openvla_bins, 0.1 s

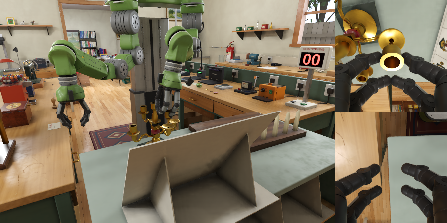R -350 42 780, 2 94 33, 89 -17 42, 29, tips 18 -23 147, 18 22 147, -18 22 147, -18 -22 147. L -13 1 746, -20 95 23, 39 29 -87, 24, tips 18 20 146, 18 -20 146, -18 -7 142, -18 7 142. Base. Camera 1321, -2 -94 -33

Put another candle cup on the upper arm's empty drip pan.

128 128 128 128 128 128 60 128 128 128 128 128 128 128 128 128 128 128 128 128 131 129 128 128 128 20 128 128 128 128 128 128 128 128 128 128 128 128 128 128 128
